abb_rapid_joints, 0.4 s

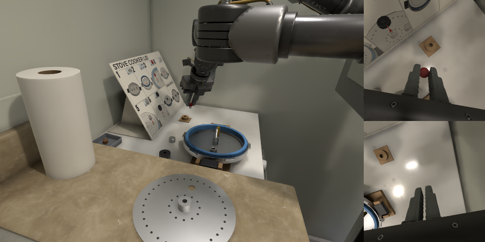R joints 119 -23 137 92 55 26 -156, 579 -257 160, 0 0 -100, 0 -100 0, 6. L joints 88 0 -91 73 -66 -14 115, 611 -82 113, 30 -31 -90, -71 -70 0, 16. Torso joints 757. Base. Camera 360 645 391, 33 -84 -43, -92 -38 4
T_ROB_R: MoveAbsJ [119.1,-23.0,136.6,91.9,54.9,25.5,-155.9], vmax, fine, tool0;
T_ROB_R: g_MoveTo 6.0;
T_ROB_L: MoveAbsJ [87.9,-0.4,-90.6,73.5,-65.9,-13.6,115.3], vmax, fine, tool0;
T_ROB_L: g_MoveTo 16.4;
Set_torso [756.7];
Set_base [0.0,0.0,0.0];

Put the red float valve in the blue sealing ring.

T_ROB_R: MoveAbsJ [119.3,-23.0,136.5,92.0,55.0,25.7,-155.9], vmax, fine, tool0;
T_ROB_R: g_MoveTo 8.0;
T_ROB_L: MoveAbsJ [87.6,12.8,-88.7,92.5,-66.9,-10.7,108.0], vmax, fine, tool0;
T_ROB_L: g_MoveTo 0.4;
Set_torso [755.1];
Set_base [0.2,0.0,0.0];
